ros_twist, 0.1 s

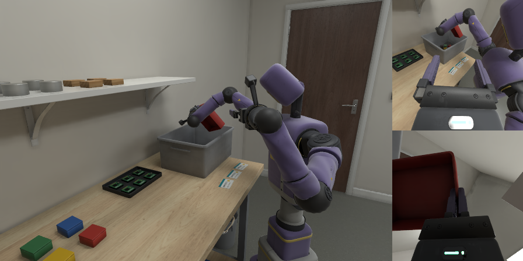R 266 -533 311, -41 -89 20, 64 -12 76, 3. L 296 82 412, -16 -99 -7, -99 15 4, 68. Camera 638 738 561, -26 -92 -28, -96 27 -1

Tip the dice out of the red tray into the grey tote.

right_twist: {linear: {x: 0.001, y: -0.003, z: 0.001}, angular: {x: 0.00, y: 0.00, z: 0.00}}
right_gripper: {position: 0.000}
left_twist: {linear: {x: -0.001, y: -0.003, z: 0.000}, angular: {x: 0.00, y: 0.00, z: 0.00}}
left_gripper: {position: 0.068}
